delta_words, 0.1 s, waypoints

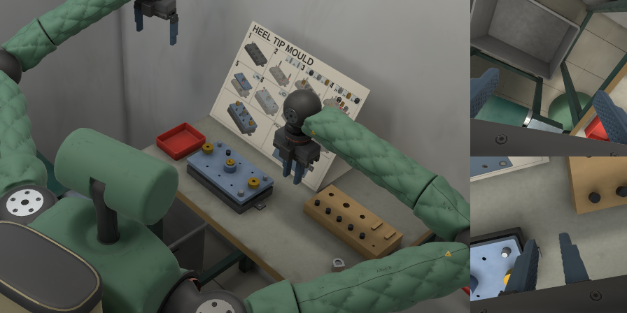R 211 1182 1275, 0 100 -1, 69 -1 -72, 26. L -164 1094 1757, 0 100 0, 84 0 -54, 110. Camera 1283, 4 66 75, 100 -6 0

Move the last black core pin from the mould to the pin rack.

R left 36 away 29 tipaway 1 L near 1 tipaway 0
